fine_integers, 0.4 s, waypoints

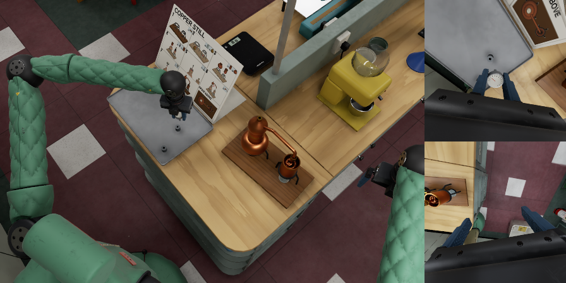R 639 -652 341, 0 0 -100, 0 -100 0, 110. L 687 63 130, 0 0 -100, 24 -97 0, 31. Camera 148 -387 1291, 39 22 -90, 47 -88 -1
63883,-65153,34112,-31410,-5,27,11000,68693,6312,12976,-31187,-3752,40,3056

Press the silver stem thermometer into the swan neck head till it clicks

63881,-65128,34126,-31418,-13,9,11000,69238,2631,16500,-29326,-11387,-2,1847
